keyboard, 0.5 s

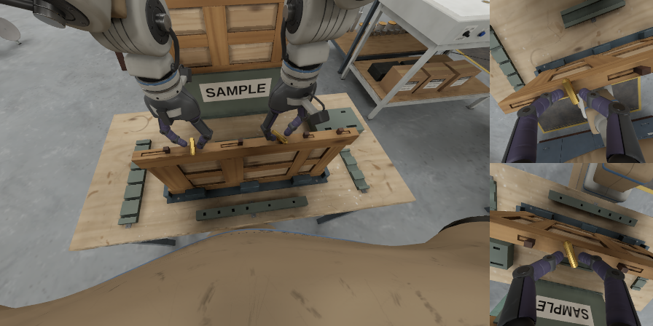R 88 318 256, 0 100 0, -93 0 -38, 23, tips 0 -21 146, 0 19 147. L -127 318 228, 0 100 0, 99 0 -14, 24, tips 0 20 146, 0 -20 147. Base. Camera 611, 0 88 48, 100 0 0

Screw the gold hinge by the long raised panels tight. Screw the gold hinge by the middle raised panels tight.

R> r12 q62 z8 thumb 0 -1 0 index 0 2 0 L> r12 q62 z8 thumb 0 1 0 index 0 -1 0
